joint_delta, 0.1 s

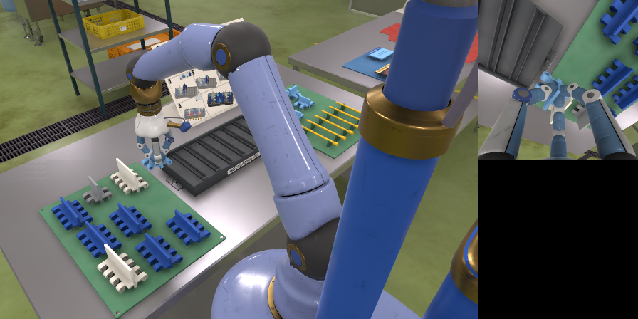R joints 11 36 14 84 -9 61 -87, 584 -14 109, 1 0 -100, -4 100 0, 2, tips 0 -11 146, 6 5 145, -6 5 145. Torso joints 530. Base. Camera -131 369 725, 56 -54 -62, -69 -72 0

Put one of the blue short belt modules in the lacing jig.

R531526498457497517452499t500518490i490486491m511487490 B500500500
